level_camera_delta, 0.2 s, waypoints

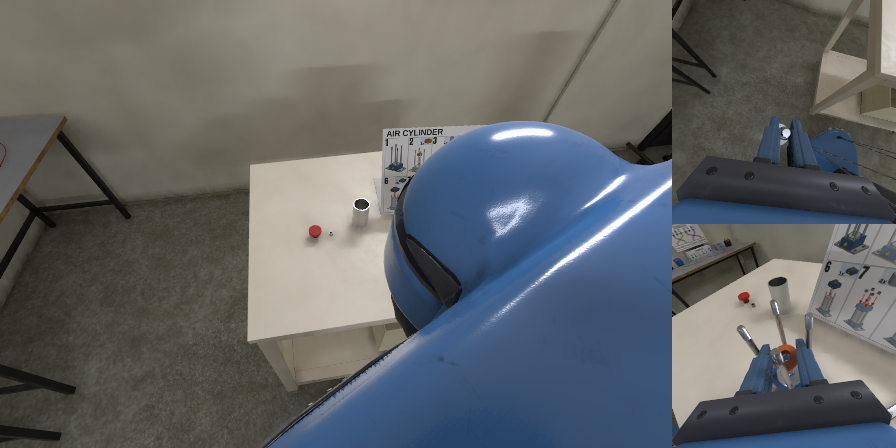R 281 765 554, -72 46 52, 59 0 81, 33. L -502 703 -50, -13 82 56, 98 0 21, 15. Base. Head -48 52. Camera 877, 0 79 62, 100 0 0

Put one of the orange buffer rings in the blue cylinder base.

R500520500500500499490 L500499500500500500485 B500500500 E500500
